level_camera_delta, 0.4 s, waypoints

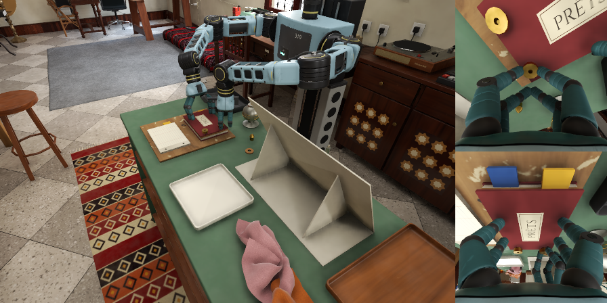R -111 565 971, 20 92 -35, 87 0 50, 80, tips 18 -48 131, 19 49 131, -19 48 131, -19 -48 131. L -8 569 896, 0 100 0, 4 0 100, 17, tips 19 15 130, 19 -18 131, -19 -6 127, -19 6 127. Base. Camera 621, 0 62 78, 100 0 0

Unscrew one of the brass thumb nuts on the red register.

R500507500499500500485t500501500i500497501m500500500r500500500 L488500516500368500485t500488495i500520492m500506497r500494497 B500500500
